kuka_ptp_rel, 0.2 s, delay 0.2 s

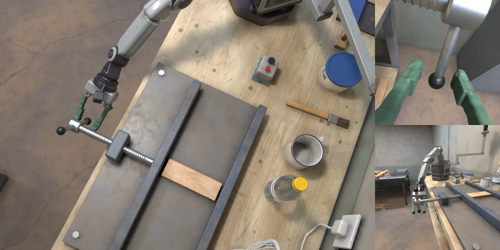R joints -12 106 31 -62 -24 42, 647 220 868, 67 51 -54, 63 -77 6, 41. Camera 532 578 1949, -14 -22 -96, -94 34 6

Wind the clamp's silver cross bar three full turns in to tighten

GRIP(9.0)
